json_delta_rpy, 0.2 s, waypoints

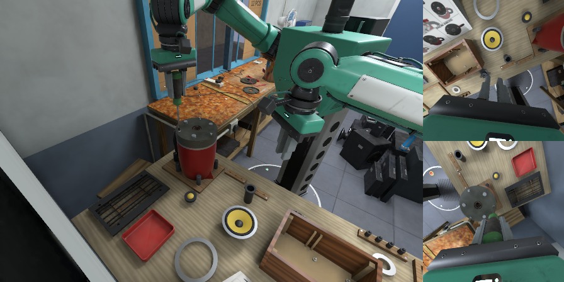R 669 -9 365, 0 0 -100, 99 16 0, 29. L 501 284 297, 0 0 -100, -22 -98 0, 15. Base. Camera 837 516 602, -39 -69 -61, -88 46 4

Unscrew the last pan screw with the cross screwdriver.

{"right": {"position": {"x": -0.6, "y": -0.7, "z": -3.9}, "rotation": {"roll": -0.1, "pitch": 0.3, "yaw": 25.0}, "grip": 0.00}, "left": {"position": {"x": 0.4, "y": -0.2, "z": -0.1}}, "base": {"forward": 0.0, "left": -0.1, "turn_left": 0.0}}
